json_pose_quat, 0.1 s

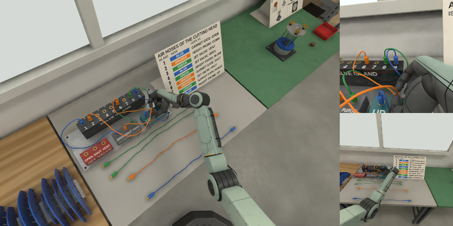R 808 -46 74, 7 63 -77, 100 -6 4, 1, tips 22 41 129, 25 69 131, 8 52 89, -13 48 80. Base. Camera 384 187 948, 36 -30 -88, -52 -85 7
{"arm": {"position": [0.808, -0.046, 0.074], "rotation": [0.219, -0.682, -0.649, -0.257], "gripper": 0.001, "thumb": [0.022, 0.041, 0.129], "index": [0.025, 0.069, 0.131], "middle": [0.008, 0.052, 0.089], "ring": [-0.013, 0.048, 0.080]}, "base": [0.000, 0.000, 0.000]}

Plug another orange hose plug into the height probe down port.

{"arm": {"position": [0.808, -0.046, 0.072], "gripper": 0.000, "thumb": [0.022, 0.040, 0.129], "index": [0.025, 0.068, 0.131]}}
